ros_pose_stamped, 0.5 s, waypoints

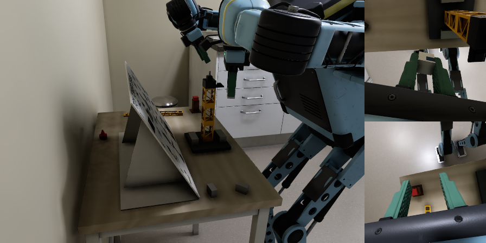R 313 -257 245, -50 2 -87, 4 100 0, 46. L 334 50 208, 0 1 -100, -33 -95 -1, 23. Base. Camera 668 781 456, -23 -89 -40, -97 25 1
right_pose: {position: {x: 0.3133, y: -0.2566, z: 0.2445}, orientation: {x: -0.018, y: -0.966, z: -0.006, w: 0.258}}
right_gripper: {position: 0.0456}
left_pose: {position: {x: 0.3338, y: 0.0505, z: 0.2079}, orientation: {x: -0.986, y: 0.166, z: -0.001, w: 0.004}}
left_gripper: {position: 0.0229}
base: {forward: 0.0000, left: 0.0000, turn_left: 0.000}

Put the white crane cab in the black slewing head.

right_pose: {position: {x: 0.3132, y: -0.2569, z: 0.2443}, orientation: {x: -0.018, y: -0.966, z: -0.007, w: 0.258}}
left_pose: {position: {x: 0.3394, y: -0.0244, z: 0.2526}, orientation: {x: -0.999, y: 0.032, z: 0.000, w: 0.006}}
left_gripper: {position: 0.0000}
